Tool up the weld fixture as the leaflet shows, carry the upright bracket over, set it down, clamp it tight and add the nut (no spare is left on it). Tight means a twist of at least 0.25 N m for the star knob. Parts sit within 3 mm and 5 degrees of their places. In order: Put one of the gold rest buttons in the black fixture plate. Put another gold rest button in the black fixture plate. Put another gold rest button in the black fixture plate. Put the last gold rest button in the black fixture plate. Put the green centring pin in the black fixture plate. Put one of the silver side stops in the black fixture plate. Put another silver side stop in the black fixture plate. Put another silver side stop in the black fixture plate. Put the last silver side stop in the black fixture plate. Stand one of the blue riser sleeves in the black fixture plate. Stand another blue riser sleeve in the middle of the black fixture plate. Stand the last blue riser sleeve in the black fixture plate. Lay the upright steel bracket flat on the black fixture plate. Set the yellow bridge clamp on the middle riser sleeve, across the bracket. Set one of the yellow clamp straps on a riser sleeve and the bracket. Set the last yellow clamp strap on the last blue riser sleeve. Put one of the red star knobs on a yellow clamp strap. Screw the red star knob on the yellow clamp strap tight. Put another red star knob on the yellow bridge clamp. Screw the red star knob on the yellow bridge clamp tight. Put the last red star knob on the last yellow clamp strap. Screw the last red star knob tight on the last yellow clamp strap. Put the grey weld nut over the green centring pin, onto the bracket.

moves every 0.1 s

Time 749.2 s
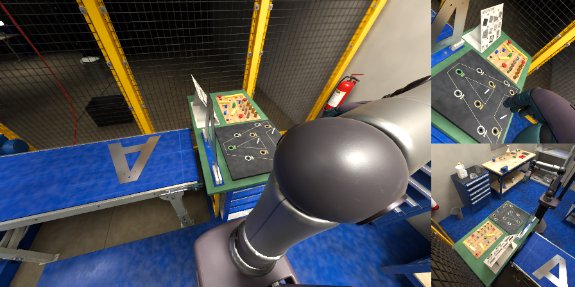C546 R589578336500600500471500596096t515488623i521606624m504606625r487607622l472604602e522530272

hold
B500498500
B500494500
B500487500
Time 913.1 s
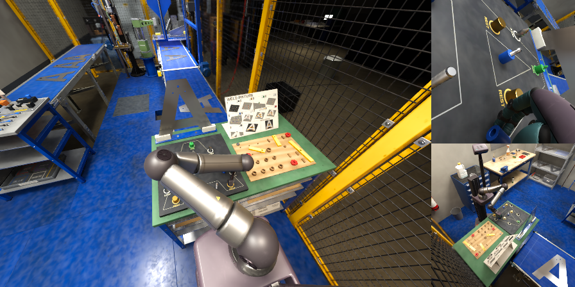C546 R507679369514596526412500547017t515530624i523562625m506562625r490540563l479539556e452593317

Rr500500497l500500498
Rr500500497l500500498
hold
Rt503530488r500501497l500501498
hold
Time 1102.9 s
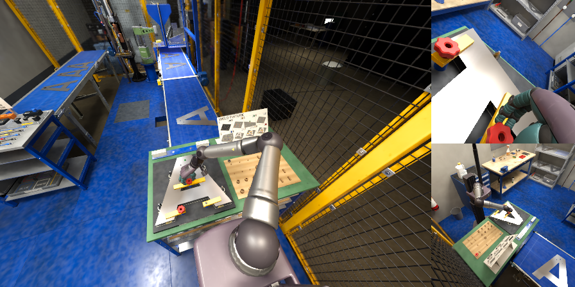C546 R453702363502600500404501473034t514523624i524571625m506571625r490543556l478541551e550607352

Rt500499500i500501500m500501500
R501498501501512502500t500497500i501502500m500503500
Rt500495500i500504500m500504500
Rt501492500i499507500m500507500r500498504l500499502
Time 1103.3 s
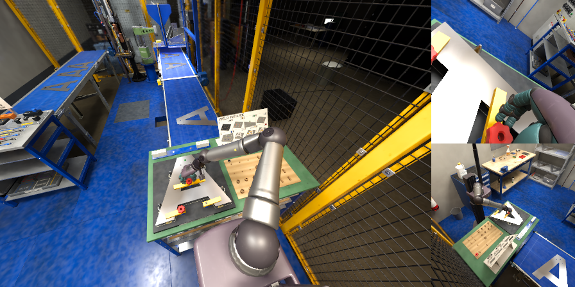C546 R453701363500600499401500489040t513519624i525574625m506575625r490543556l478541551e550599351

Rt501495500m501505500r500499504l501498505
Rt502498500i499501500m501501500r500498507l500499504
R500500500500496500500t501501500r500500504
R500500499501478500500m500498500r500501503l500500502
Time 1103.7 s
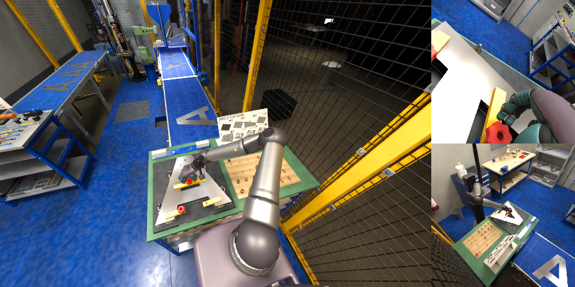C546 R453702364500600500401500487048t515515624i524578625m507579625r490541563l478540556e550599351

R500500500501456500500r500500502
R500500500500440500500
R501499500500432500500l500500502
R500499498499429500500r500499501
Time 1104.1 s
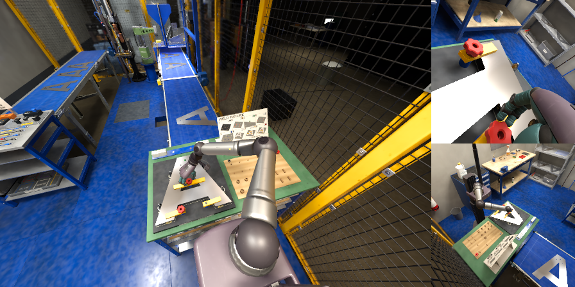C546 R453702364500600501429501430047t515515624i524578625m506578625r490541564l478540558e548615354

R500498498499428500500r500499501
R500498498499428499500r500500501l501500501
R500498499500428499500r500500501
R500499499500429499500l501499501
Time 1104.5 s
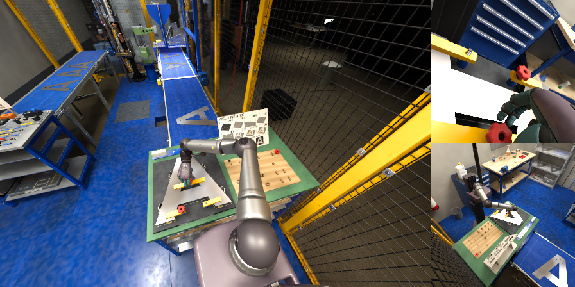C546 R453702363499600501491501400047t515515624i524578625m506578625r490540566l479540559e528620357

R500499499500429499500
R500498499500429499500
R500498499501428498500
R500498499501428498500
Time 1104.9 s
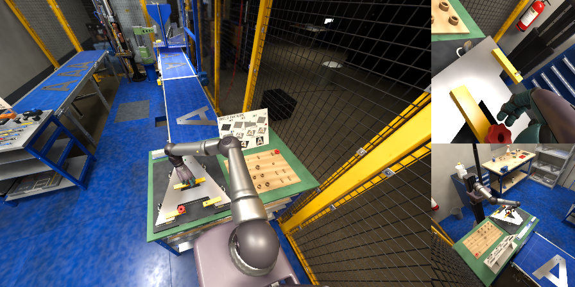C546 R453702363499600500573501431047t515515624i524578625m506578625r490540566l479539560e511617357

R500499500501428499500
R500499500501428499500
R501499500501428499500e491476496
R501498499501428499500
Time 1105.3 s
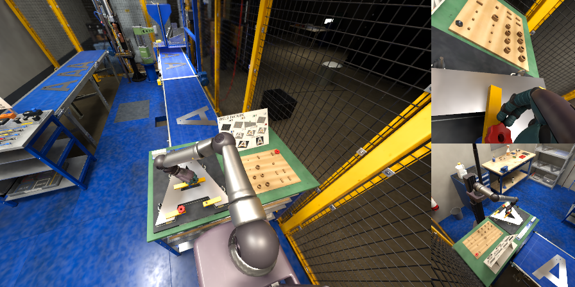C546 R453702364499600500600501496047t515515624i524578625m506578625r490540566l479539560e504610355

R501498499501429499500
R501498499501429499500
R501499499501429499500e520471498
R501499498500429500500
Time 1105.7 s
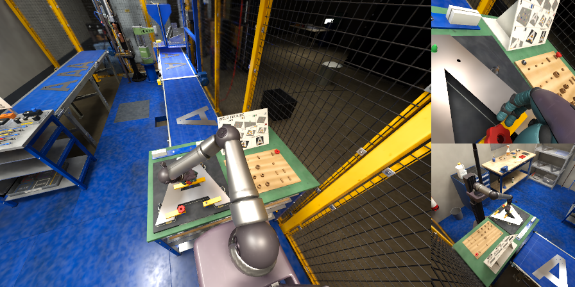C546 R453701364500600501565500576047t515515624i524578625m506578625r490540566l479539560e507600355

R501499498500429500500
R501499498500429500500e542471496
R501499498500429500500
R501499498500429500500e550475492
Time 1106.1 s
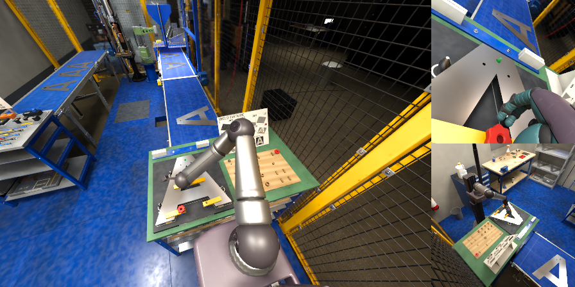C546 R453701364500600500490500600047t515515624i524578625m506578625r490540566l479539560e519591353

R502499498500429500500
R503499497500429501500
R503499498500429501500
R503499499500428501500
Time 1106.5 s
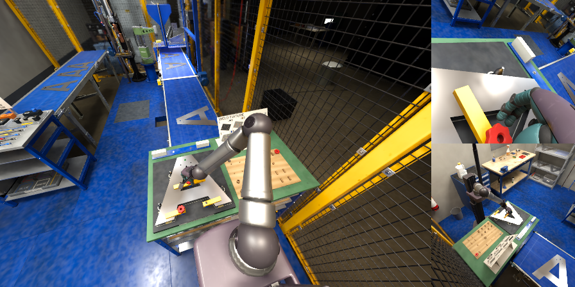C546 R452701364500600500422500562047t515515624i524578625m506578625r490540566l479539560e531582350

R503499500500428500500
R503499500500429500500
R503499500500429500500e486506505
R503499500499429500500
